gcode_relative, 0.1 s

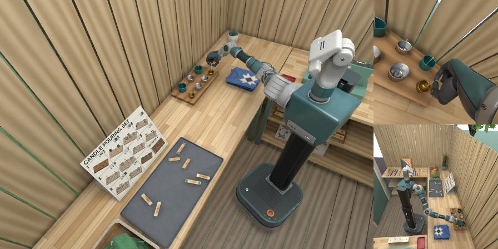R -121 -805 93, 4 -10 -99, 32 -94 10, 0, tips 17 37 106, 19 52 108, 7 43 72, -10 41 63, -21 39 57. Base. Camera 808 206 1187, -33 -51 -79, -79 61 -6

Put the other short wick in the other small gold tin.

G91 G1 X1.1 Y0.3 Z0.0
